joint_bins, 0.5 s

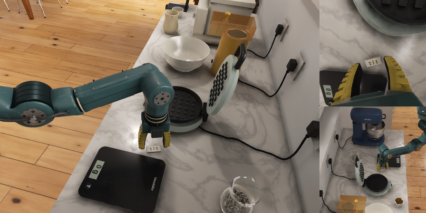R joints 56 -31 91 42 0 -102 -77, 155 -333 30, 0 0 -100, 37 -93 0, 60. Torso joints 484. Base. Camera -256 -422 622, 70 13 -70, 25 -97 6

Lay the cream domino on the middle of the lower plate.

128 129 123 126 128 134 128 164 128 128 128 128
